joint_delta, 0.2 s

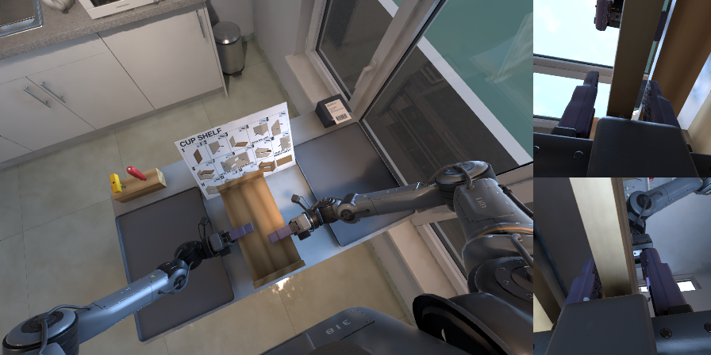R joints 31 48 -102 90 8 49 -62, 252 -62 201, -4 100 -2, -1 2 100, 47. L joints 43 33 -119 79 34 44 -40, 309 -6 200, -1 -100 1, 1 -1 -100, 47. Torso joints 657. Base. Camera 209 -21 963, 30 -13 -94, -40 -92 0

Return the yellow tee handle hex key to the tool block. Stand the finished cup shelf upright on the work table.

R501525501496498530500500 L500529499504504525501500 B500500500
